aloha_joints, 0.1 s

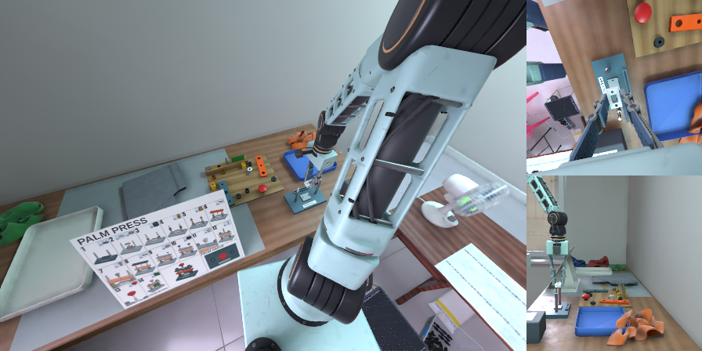R joints 39 23 15 122 -10 36 -119, 389 -170 151, 0 1 -100, 98 20 0, 26. Torso joints 405. Base. Camera -6 118 736, 62 -13 -78, -21 -98 0
[0.677, 0.409, 0.263, 2.137, -0.166, 0.621, -2.069, 0.19, 0.405, 0.000, 0.000, 0.000]

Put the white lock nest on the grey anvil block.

[0.645, 0.481, 0.221, 2.158, -0.196, 0.520, -2.050, 0.00, 0.405, 0.000, 0.000, 0.000]
